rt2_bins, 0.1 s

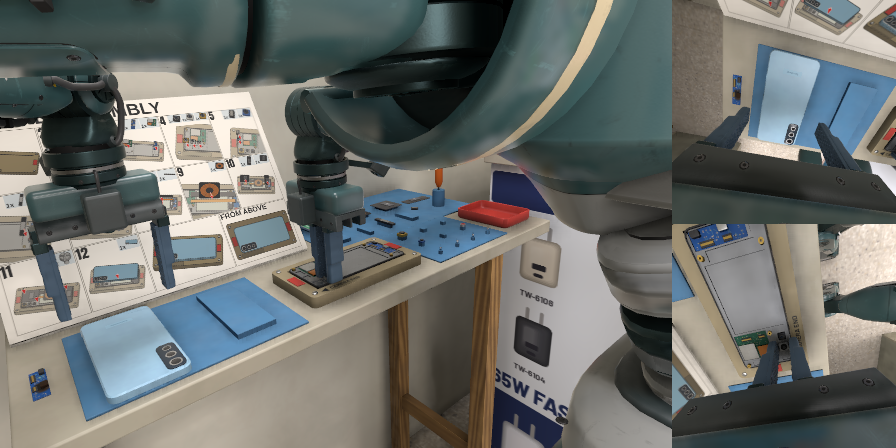R 331 90 28, 0 0 -100, -100 -1 0, 16. L 362 341 74, 0 0 -100, 1 -100 0, 92. Base. Camera -116 395 271, 77 -56 -31, -60 -80 -6

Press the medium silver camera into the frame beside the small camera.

0 128 128 129 128 128 128 217 128 128 128 128 128 128 43 128 128 128
